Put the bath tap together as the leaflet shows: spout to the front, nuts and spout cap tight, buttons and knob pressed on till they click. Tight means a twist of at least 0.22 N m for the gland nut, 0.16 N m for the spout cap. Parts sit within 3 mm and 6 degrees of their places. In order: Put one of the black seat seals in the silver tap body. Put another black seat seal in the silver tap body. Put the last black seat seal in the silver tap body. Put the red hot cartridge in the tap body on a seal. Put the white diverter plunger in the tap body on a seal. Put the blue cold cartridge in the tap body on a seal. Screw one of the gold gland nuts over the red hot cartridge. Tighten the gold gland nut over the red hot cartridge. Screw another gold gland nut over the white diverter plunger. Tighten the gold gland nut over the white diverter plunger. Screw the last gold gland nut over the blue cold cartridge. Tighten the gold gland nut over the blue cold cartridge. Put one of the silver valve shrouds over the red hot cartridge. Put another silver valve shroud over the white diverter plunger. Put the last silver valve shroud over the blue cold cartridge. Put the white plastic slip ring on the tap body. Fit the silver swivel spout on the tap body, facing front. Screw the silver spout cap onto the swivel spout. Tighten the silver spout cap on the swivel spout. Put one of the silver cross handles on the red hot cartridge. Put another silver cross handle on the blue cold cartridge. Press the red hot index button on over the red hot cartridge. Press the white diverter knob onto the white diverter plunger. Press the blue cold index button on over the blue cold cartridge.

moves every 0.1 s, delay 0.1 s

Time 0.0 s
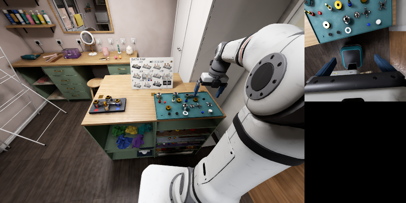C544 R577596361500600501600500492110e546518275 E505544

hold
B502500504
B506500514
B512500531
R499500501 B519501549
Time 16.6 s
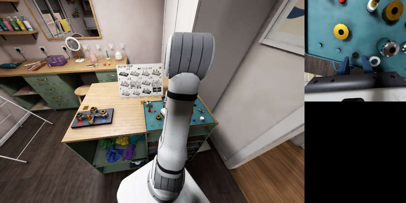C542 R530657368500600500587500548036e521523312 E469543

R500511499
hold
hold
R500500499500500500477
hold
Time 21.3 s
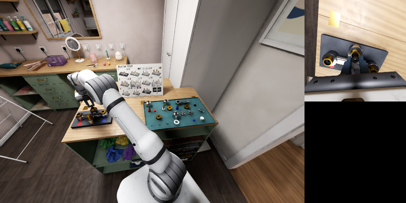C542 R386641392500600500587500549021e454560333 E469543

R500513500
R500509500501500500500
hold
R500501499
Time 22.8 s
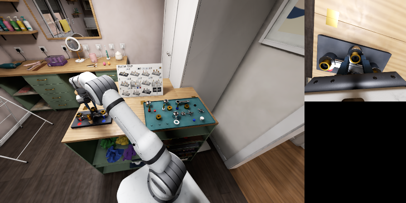C542 R386646391500600500587500548034e453561333 E469543

R524489503
R540490504
R550496505500500500497
R555500506
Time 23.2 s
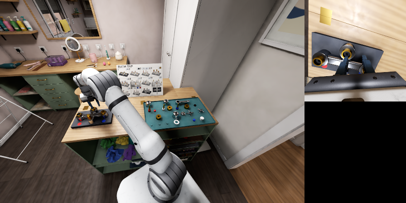C542 R395643393500600500587500548039e459554332 E469543

R557500507
R556499506
R556499506
R556499506
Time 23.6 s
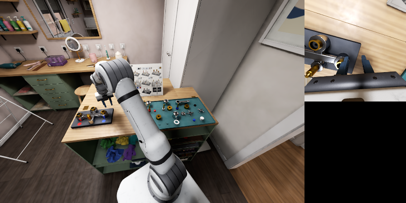C542 R423643396500600500587500548036e476542331 E469543

R556499506
R555499506
R555500507
R556500507
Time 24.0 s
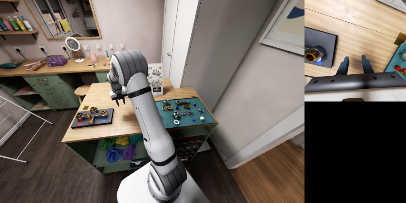C542 R447643399500600500587500548036e488536329 E469543

R556500506
R555499506
R555499506
R556500506
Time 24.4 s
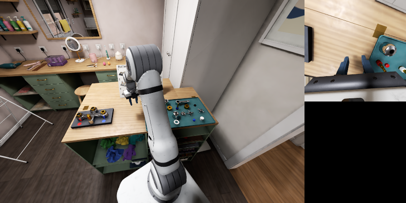C542 R468643401500600500587500548036e497533329 E469543

R556500506
R555500507500500500500
R555499507
R556500507
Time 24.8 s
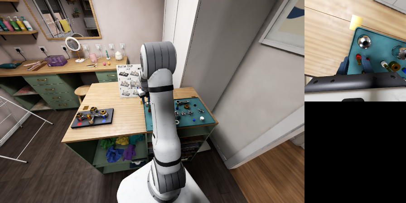C542 R493643404500600500587500549036e507531329 E469543

R555500506
R555500506
R555499507
R556499507
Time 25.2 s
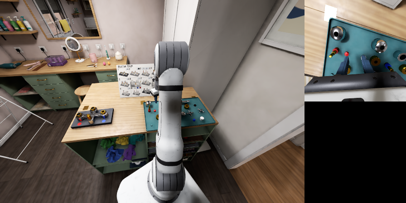C542 R520643407500600500587500549036e519532330 E469543

R556500507
R555501507
R555500507
R555499507
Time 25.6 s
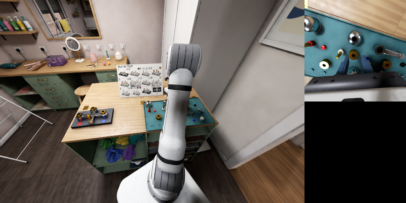C542 R545643410500600500587500549036e529535334 E469543

R556500507
R556500507500500500500
R555500507
R555500507
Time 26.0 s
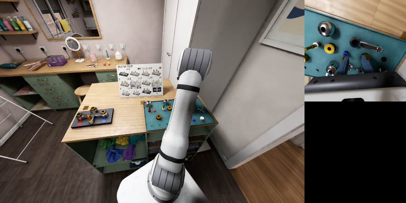C542 R566643412500600500587500549036e538538336 E469543

R555501506
R550508506
R541515505
R526522503
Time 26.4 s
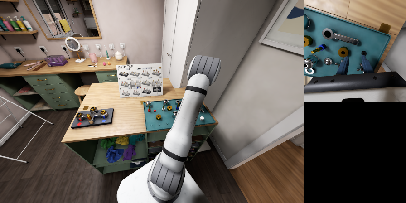C542 R592645415500600500587500549036e552549342 E469543

R513524502
R505519500
R501512500
R499506500
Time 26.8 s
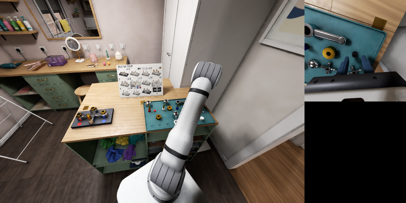C542 R597654416500600500587500549036e555553345 E469543

hold
hold
hold
R500509498
